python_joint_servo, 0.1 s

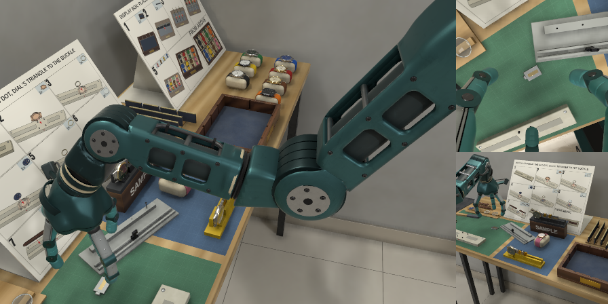R joints -15 24 81 15 -68 157, 556 155 97, 0 0 -100, -80 -60 0, 99, tips 0 -56 161, 50 29 153, -51 29 153. Torso joints 794. Base. Camera 166 464 665, 33 -71 -63, -91 -43 0
arm.servo_j([-0.262, 0.420, 1.419, 0.261, -1.186, 2.745])
arm.gripper.move(0.099)
arm.move_thumb(0.000, -0.056, 0.161)
arm.move_index(0.050, 0.029, 0.153)
arm.move_middle(-0.051, 0.029, 0.153)
torso.move(0.794)
base.move(0.000, 0.000, 0.000)

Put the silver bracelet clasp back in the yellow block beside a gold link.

arm.gripper.move(0.148)
arm.move_thumb(0.000, -0.082, 0.153)
arm.move_index(0.073, 0.042, 0.152)
arm.move_middle(-0.072, 0.042, 0.153)
